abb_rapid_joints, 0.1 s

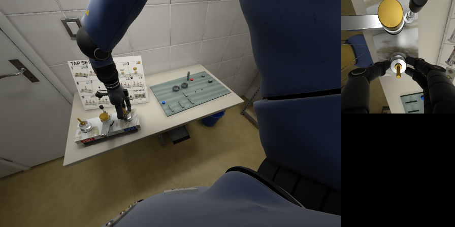R joints 133 2 -129 118 -40 23 -151, 590 95 106, -1 0 -100, 99 -14 0, 36, tips 0 -30 177, 15 28 178, -15 28 178. Torso joints 577. Base. Camera 130 -24 589, 62 -18 -77, -28 -96 0
MoveAbsJ [132.7,2.1,-129.2,118.3,-39.6,22.9,-150.7], vmax, fine, tool0;
g_MoveTo 35.9;
Set_thumb [0.0,-30.3,177.1];
Set_index [15.2,27.6,178.4];
Set_middle [-15.2,28.5,178.1];
Set_torso [577.3];
Set_base [0.0,0.0,0.0];

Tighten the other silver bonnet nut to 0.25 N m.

MoveAbsJ [133.3,1.8,-129.9,118.4,-38.7,22.8,-159.0], vmax, fine, tool0;
g_MoveTo 31.1;
Set_thumb [0.0,-30.8,176.1];
Set_index [15.2,21.8,178.4];
Set_middle [-15.2,23.6,178.1];
